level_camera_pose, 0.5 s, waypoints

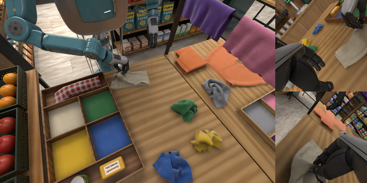R -63 541 480, 9 100 3, 96 -9 26, 0, tips 14 36 125, 22 48 125, 3 48 126. L 97 470 637, 2 100 -8, -20 8 98, 40, tips 15 -19 124, 21 -75 126, 4 -75 125. Base. Camera 1379, 3 85 53, 100 -4 0
R484635370509600503596491526000t500500500i500500500m500500500 L524618409502600492480508598040t500500500i500500500m500500500 B500500500

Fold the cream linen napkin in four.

R479645368511599503596489525000t504522491i498487494m501492495 L524618409502600492480508598041
